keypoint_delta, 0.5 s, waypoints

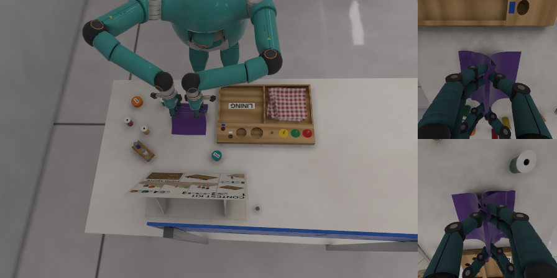R -253 1144 583, 0 100 0, 10 0 99, 0, tips 0 -7 146, 12 6 147, -12 7 147. L -151 1143 572, -1 100 0, -10 0 -99, 0, tips 0 8 146, 12 -7 147, -12 -6 147. Base. Camera 1216, -9 93 36, 100 9 0

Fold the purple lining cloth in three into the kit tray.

R501456501500501499500501499t500509496i500493497m500492497 L503456501500501500500501500t500490495i500508496m500507497 B500500500
